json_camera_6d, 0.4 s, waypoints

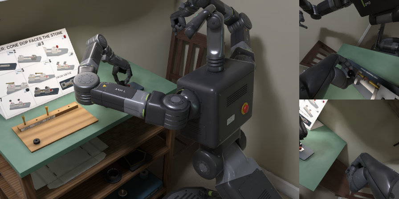R 132 -326 1503, -2 83 56, -72 -39 57, 0, tips 22 44 80, 18 48 125, 6 44 75, -10 40 66, -22 38 59. L -129 -86 1458, -2 84 55, -96 13 -23, 18, tips 15 -28 124, 24 -61 125, 6 -61 125, -10 -43 56, -22 -41 51. Camera 810, 2 -83 -55
{"right": {"position": [0.132, -0.326, 1.503], "rotation": [-0.693, 0.391, -0.606, -0.721, -0.395, 0.569], "gripper": 0.000, "thumb": [0.022, 0.044, 0.080], "index": [0.018, 0.048, 0.125], "middle": [0.006, 0.044, 0.075], "ring": [-0.010, 0.040, 0.066], "little": [-0.022, 0.038, 0.059]}, "left": {"position": [-0.129, -0.086, 1.458], "rotation": [0.267, 0.534, -0.802, -0.964, 0.133, -0.232], "gripper": 0.018, "thumb": [0.015, -0.028, 0.124], "index": [0.024, -0.061, 0.125], "middle": [0.006, -0.061, 0.125], "ring": [-0.010, -0.043, 0.056], "little": [-0.022, -0.041, 0.051]}}

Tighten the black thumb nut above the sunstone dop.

{"right": {"position": [0.132, -0.326, 1.503], "rotation": [-0.692, 0.391, -0.606, -0.721, -0.395, 0.569], "gripper": 0.000, "thumb": [0.021, 0.044, 0.081], "index": [0.017, 0.048, 0.124], "middle": [0.006, 0.043, 0.075], "ring": [-0.010, 0.040, 0.067], "little": [-0.022, 0.038, 0.059]}, "left": {"position": [-0.130, -0.087, 1.458], "rotation": [0.618, 0.442, -0.650, -0.786, 0.328, -0.524], "gripper": 0.022, "thumb": [0.015, -0.026, 0.124], "index": [0.024, -0.064, 0.125], "middle": [0.006, -0.064, 0.126], "ring": [-0.011, -0.042, 0.056], "little": [-0.021, -0.041, 0.052]}}
